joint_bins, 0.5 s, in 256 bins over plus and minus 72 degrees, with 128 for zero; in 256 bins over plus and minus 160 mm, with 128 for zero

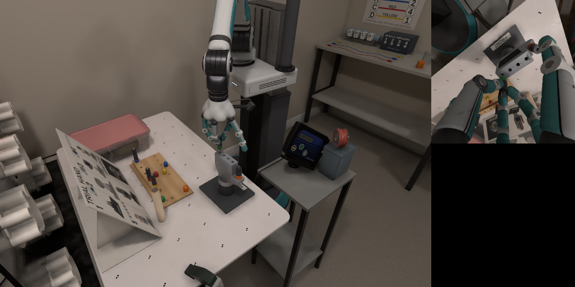R joints -51 28 100 0 52 42, 404 430 230, 2 1 -100, 99 16 2, 10, tips 0 -13 145, 91 -29 145, 8 11 146, -8 10 146, -89 -29 145. Torso joints 715. Base. Camera 730 1063 743, -35 -72 -60, -89 46 -3

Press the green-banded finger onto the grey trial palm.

128 129 129 128 126 128 14 128 128 128 128 128 128 129 127 127 128 128 128 128 128 128 128 128 128 128
